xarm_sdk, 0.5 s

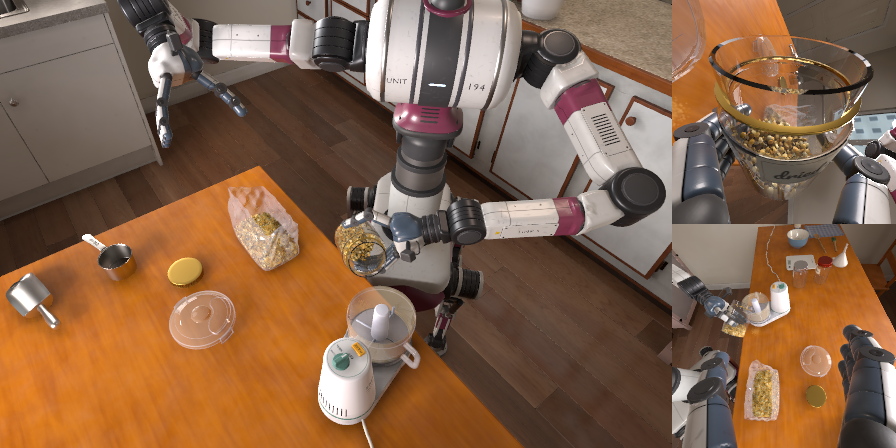R 438 -423 434, 54 53 -65, 72 -69 3, 126, tips 0 -75 145, 23 74 147, 0 74 147, -23 74 147. L 457 -133 166, 11 -94 -32, -32 -34 88, 79, tips 0 48 144, 23 -47 146, 0 -49 146, -23 -51 146. Camera 1103 -59 917, -68 -12 -73, -17 99 -1
right.set_servo_cartesian([438.4, -423.2, 434.3, 177.7, -49.1, 47.8])
right.set_gripper_position(850)
right.move_thumb(0.0, -75.3, 145.1)
right.move_index(23.0, 73.6, 146.7)
right.move_middle(0.0, 73.6, 146.7)
right.move_ring(-23.0, 73.6, 146.7)
left.set_servo_cartesian([456.5, -133.2, 165.9, 110.2, -20.0, -0.5])
left.set_gripper_position(531)
left.move_thumb(0.0, 47.6, 144.2)
left.move_index(23.0, -46.6, 146.4)
left.move_middle(0.0, -48.9, 146.3)
left.move_ring(-23.0, -51.1, 146.4)

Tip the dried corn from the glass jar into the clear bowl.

right.set_servo_cartesian([438.4, -423.3, 434.3, 177.7, -49.1, 47.8])
left.set_servo_cartesian([476.9, -121.6, 177.3, 106.1, 0.6, 4.2])
left.set_gripper_position(430)
left.move_thumb(0.0, 20.9, 140.6)
left.move_index(23.0, -27.7, 144.6)
left.move_middle(0.0, -29.8, 144.6)
left.move_ring(-23.0, -32.2, 145.6)
